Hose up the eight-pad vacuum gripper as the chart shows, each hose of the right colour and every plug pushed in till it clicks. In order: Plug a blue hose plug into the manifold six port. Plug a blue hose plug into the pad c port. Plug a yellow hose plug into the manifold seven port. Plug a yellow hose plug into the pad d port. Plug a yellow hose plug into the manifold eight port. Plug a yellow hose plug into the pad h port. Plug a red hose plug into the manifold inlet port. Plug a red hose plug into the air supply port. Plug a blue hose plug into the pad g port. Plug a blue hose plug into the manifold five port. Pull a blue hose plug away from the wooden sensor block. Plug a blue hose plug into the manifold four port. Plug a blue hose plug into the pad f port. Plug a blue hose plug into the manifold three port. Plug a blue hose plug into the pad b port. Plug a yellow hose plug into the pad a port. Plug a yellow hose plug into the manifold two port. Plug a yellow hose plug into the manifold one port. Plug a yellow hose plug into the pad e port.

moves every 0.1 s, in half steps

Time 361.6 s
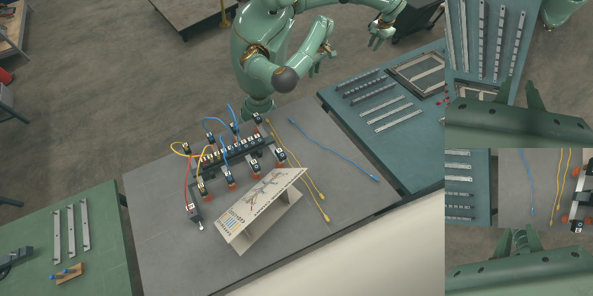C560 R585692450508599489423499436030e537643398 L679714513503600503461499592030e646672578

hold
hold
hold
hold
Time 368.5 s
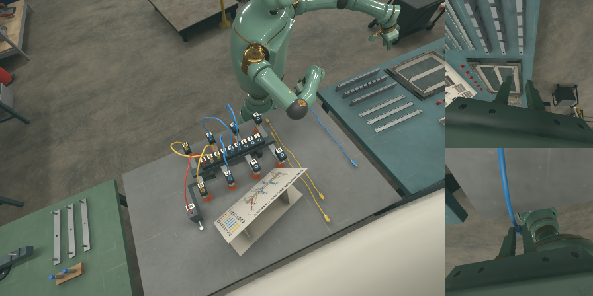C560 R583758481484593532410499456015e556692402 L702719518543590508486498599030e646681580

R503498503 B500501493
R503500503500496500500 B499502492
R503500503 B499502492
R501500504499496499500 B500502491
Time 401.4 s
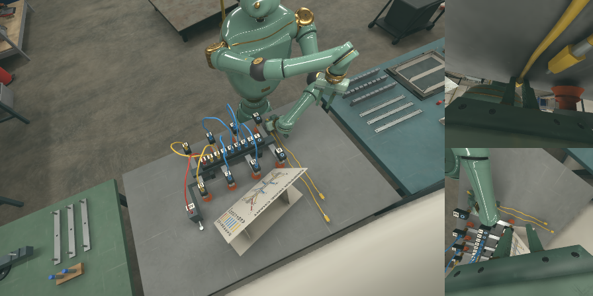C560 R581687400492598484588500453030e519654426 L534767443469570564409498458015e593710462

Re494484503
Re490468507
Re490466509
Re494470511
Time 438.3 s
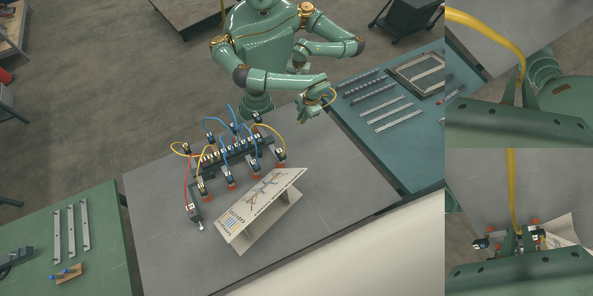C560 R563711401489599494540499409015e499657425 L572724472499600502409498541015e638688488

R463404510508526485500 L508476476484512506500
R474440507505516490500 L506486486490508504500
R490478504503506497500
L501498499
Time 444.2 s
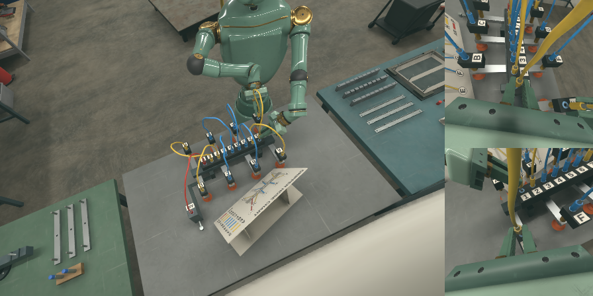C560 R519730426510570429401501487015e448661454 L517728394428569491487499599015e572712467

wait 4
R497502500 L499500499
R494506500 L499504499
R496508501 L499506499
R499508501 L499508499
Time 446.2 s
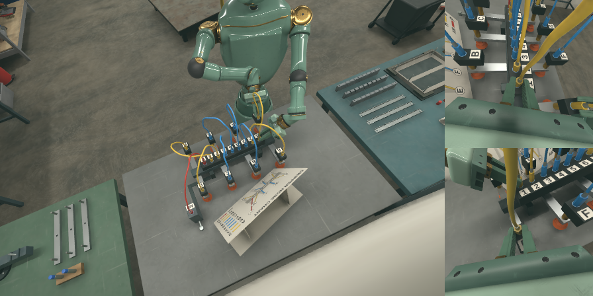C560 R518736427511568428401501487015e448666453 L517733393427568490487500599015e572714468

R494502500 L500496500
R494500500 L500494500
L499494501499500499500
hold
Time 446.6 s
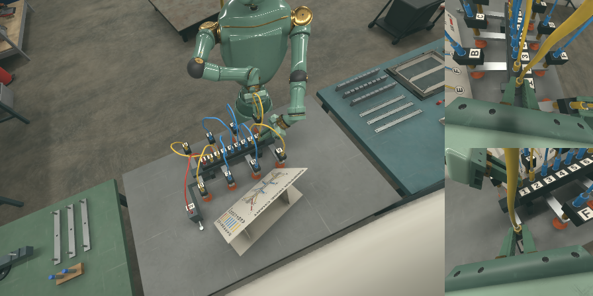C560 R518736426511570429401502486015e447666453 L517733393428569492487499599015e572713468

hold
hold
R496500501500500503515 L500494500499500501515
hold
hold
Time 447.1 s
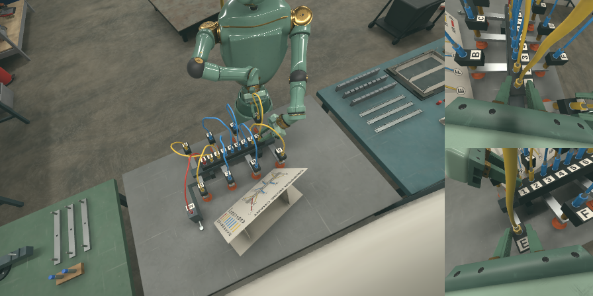C560 R518736426511570429401501486030e447666453 L517733393428569491487500599030e572713468

hold
R500496503 L506496503
R496480517e503476503 L524476508
R496464534500502503500 L546452512e521502500
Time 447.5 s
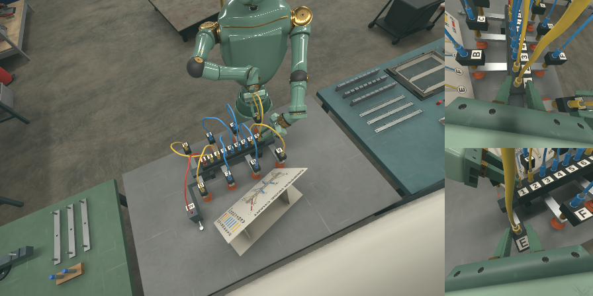C560 R517734428510570429401501486030e448664453 L519730393428569491487500599030e574714468

R495458542 L560440513
R492460542 L560438513
R491464541 L553436511
R493464539 L546432506
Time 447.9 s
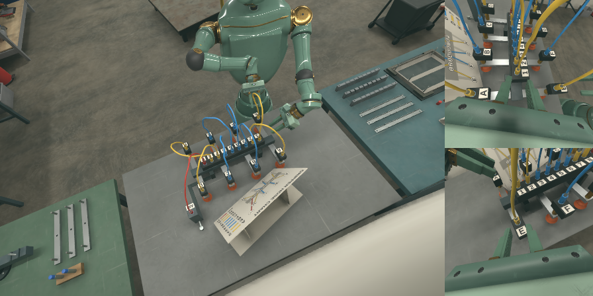C560 R515726437509570429401500487030e449655455 L532717396428569490487500599030e581712467

R496468534 L538442506
R499472528 L529454506
R499480520 L518470502
R500488511 L511480500
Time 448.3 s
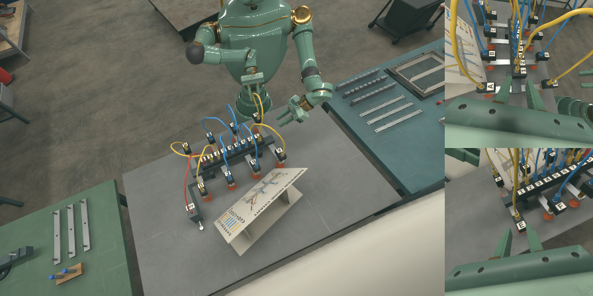C560 R515720443509570429401499487030e450649457 L538707396428569491487500599030e586707465

R500494506 L506490500
hold
hold
hold
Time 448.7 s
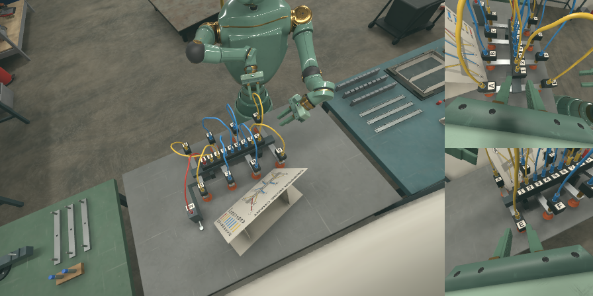C560 R515719443509570429401499487030e451648457 L539706396428569491487500599030e587706465

hold
hold
hold
hold
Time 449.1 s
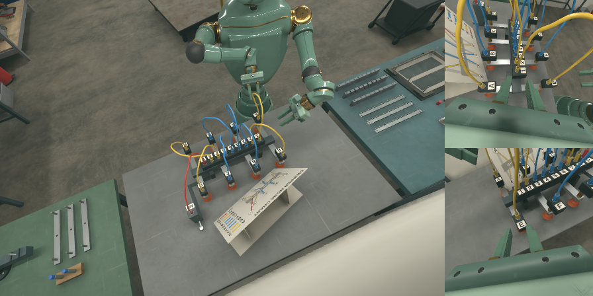C560 R515719443509570429401499487030e451648457 L539706396428569491487500599030e587706465

hold
hold
hold
hold
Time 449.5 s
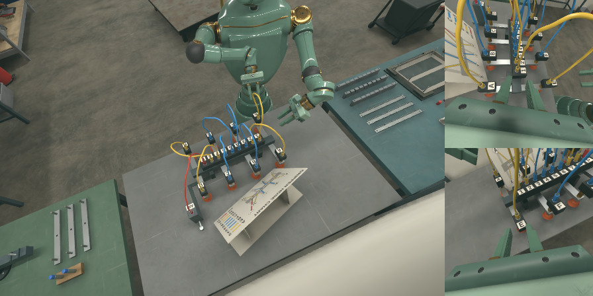C560 R515719443509570429401499487030e451648457 L539706396428569491487500599030e587706465

done
